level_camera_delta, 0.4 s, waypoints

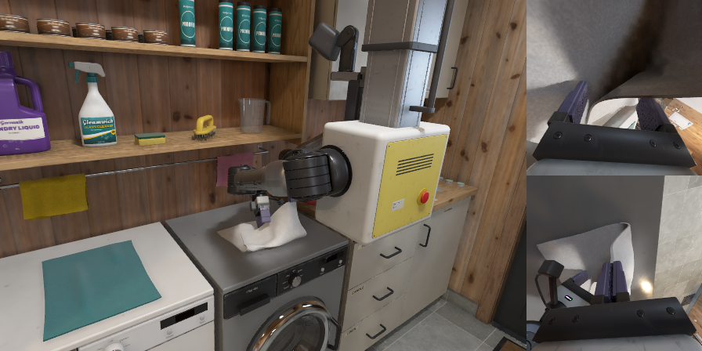R 141 494 1210, 13 97 -19, 54 -23 -81, 3. L 23 602 1197, 17 75 -64, 19 -66 -72, 76. Base. Camera 653, 1 31 95, 100 -4 0

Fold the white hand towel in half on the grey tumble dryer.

R500500500500500500497 L500501494500501500497
